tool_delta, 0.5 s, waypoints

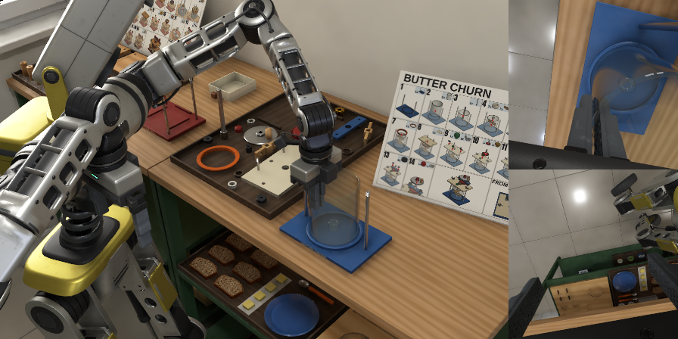R -259 620 747, 0 100 0, -71 0 70, 110. L 77 833 1037, 1 100 0, 73 -1 68, 5. Base. Camera 970, -4 58 81, 100 7 0

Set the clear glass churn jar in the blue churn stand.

R500500500 L500501506499500500495 B500500500
